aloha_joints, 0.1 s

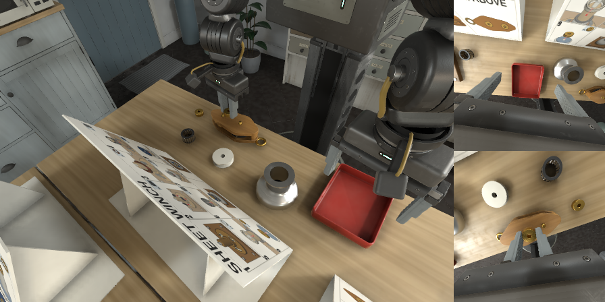R joints 120 -6 -129 104 -43 20 -161, 464 -10 86, 0 0 -100, -1 -100 0, 27. L joints 121 44 -116 98 -84 21 140, 524 373 192, 0 0 -100, 0 -100 0, 110. Torso joints 723. Base. Camera 795 387 546, -39 -50 -78, -73 68 -8
[2.114, 0.776, -2.026, 1.711, -1.461, 0.367, 2.439, 1.00, 2.092, -0.107, -2.255, 1.810, -0.747, 0.346, -2.817, 0.24, 0.723, 0.000, 0.000, 0.000]

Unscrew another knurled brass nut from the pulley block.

[2.114, 0.778, -2.027, 1.711, -1.460, 0.366, 2.437, 1.00, 2.085, -0.007, -2.293, 1.831, -0.764, 0.330, -2.767, 0.00, 0.723, 0.000, 0.000, 0.000]
